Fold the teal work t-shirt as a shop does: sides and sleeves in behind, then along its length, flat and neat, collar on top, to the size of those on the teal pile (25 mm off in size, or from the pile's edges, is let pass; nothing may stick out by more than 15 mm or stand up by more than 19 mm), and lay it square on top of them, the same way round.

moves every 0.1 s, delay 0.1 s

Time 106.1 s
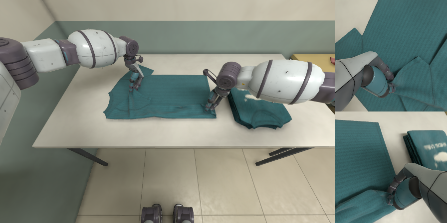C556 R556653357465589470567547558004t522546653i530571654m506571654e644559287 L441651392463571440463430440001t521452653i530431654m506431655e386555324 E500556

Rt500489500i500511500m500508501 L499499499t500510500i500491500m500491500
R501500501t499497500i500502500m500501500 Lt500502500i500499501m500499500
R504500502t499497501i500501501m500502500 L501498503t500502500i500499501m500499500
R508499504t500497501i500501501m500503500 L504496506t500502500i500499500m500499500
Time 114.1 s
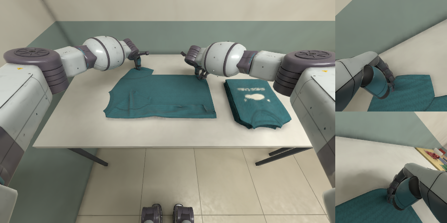C556 R554657427502600501585498552000t523553650i529569652m506572653e597566324 L443658455500600502519502402000t523447650i530428653m506428652e401565329 E500556

R498501499t501512495i500491497m500494498 L500501498t501487495m500504499
R498501499t501512495i500491497 L501501498t502487495i499512496m500504499
R498501499t502513495i500490496m500496499 L501501498
R498501499i500489496 L501501498t502487495i499513496
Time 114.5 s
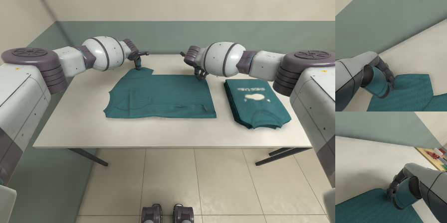C556 R554658427502600502585498552000t522556649i530568653m506567651e597566325 L443658454500600502519502402000t522445649i529429653m506431651e400565329 E500556

R498501499 L500501498t502486495m500503500
Rt502513495i499488496m501498500 Li500514495
Lt502485494
R500501500i499487495m500498499 L500501500t503484494i500515495m501504499
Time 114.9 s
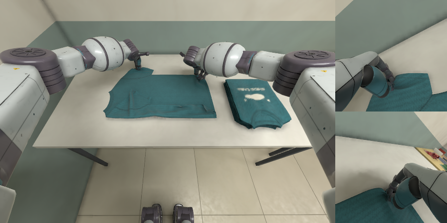C556 R553657426502600502585498552000t522556649i530568653m506565652e597566325 L443658453500600502519502402000t522445650i529429654m506432652e400565329 E500556

Rt502514494m500497499
hold
Lt502483493i499516494m500505498
Ri499487495
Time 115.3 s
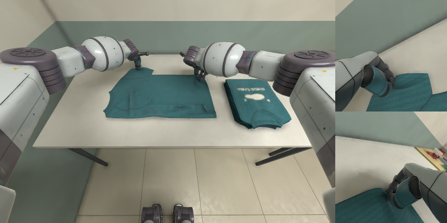C556 R553657426502600502585498552000t522556650i530568653m506564652e597566325 L443658453500600502519502402000t522445651i530429654m506432653e399565329 E500556

hold
Rt502515494 L500501500
R500500500 L500497500i500516494
R500498500 L500493500
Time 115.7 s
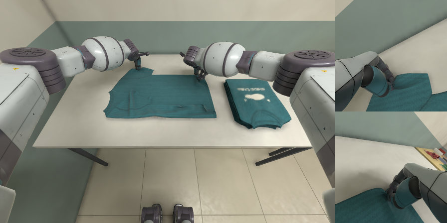C556 R553657426502600502585498552000t522556650i529568653m506564652e597566324 L443657453500600501519501402000t522445651i529429654m506433653e399565329 E500556

R501496500499500500500i500486495 L500488499
R501495499499499501500 L500484497501500500500e491488499
R500493498500498501500m500498499 L500482495t503482493
R500493498500498500500t503515494i499486494m500498499 L500481494
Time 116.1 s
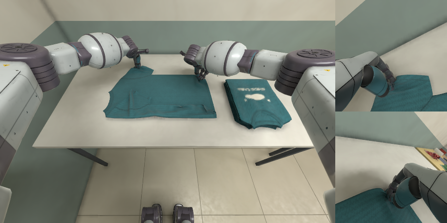C556 R553655425501600501585499553000t521556650i530568654m506564652e598564324 L443651452500600503519503402000t522445651i530430654m506433653e395560328 E500556

R500493498500497500500 L500481493500501500500m501505498
R500494497500496501500 L500482491i499517493
R500494496499496501500 L500483490m500506497
R501494497499496500500t503516493i499485494 L500483490500501500500e487487495
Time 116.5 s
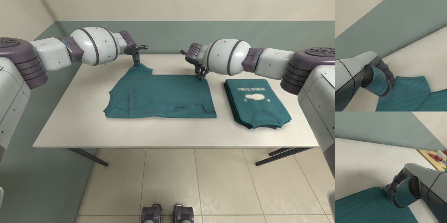C556 R553652424500600500582500558000t522556650i530568654m506564652e602562323 L443643448500600503518503402000t522445651i529429655m506433653e389556326 E500556

R500495497500495500500t500492503i500501501m500504503 L500485490500502500500
R500497496500495501500t500496503i500498501m500500503 L499488490t503482492
R500497497500496501500i500496500m500500502 L500491492499501500500
R500497498500497500500t501500500i500497499m499500500 L500493494
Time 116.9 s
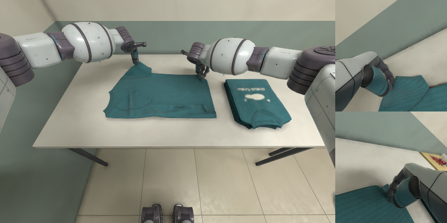C556 R553650423500600500578500563000t521551653i530568655m506565655e605561321 L443637444500600503516503401000t521445651i529430654m505433653e384552324 E500556

R500499499499498500500t502513496i500490497m500496498
R500500500t503522491i499484493m500492496 L500499499
Rt503524490i499483493m501492496
hold
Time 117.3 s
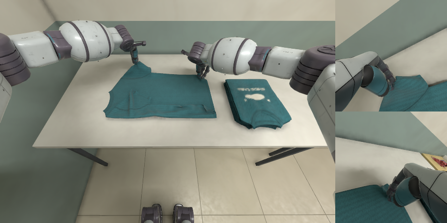C556 R553650422500600500576500565000t520554652i529566654m506562653e605560321 L443636443500600503516503401000t521445651i529430654m505433653e383551323 E500556

Ri500483493
hold
hold
hold
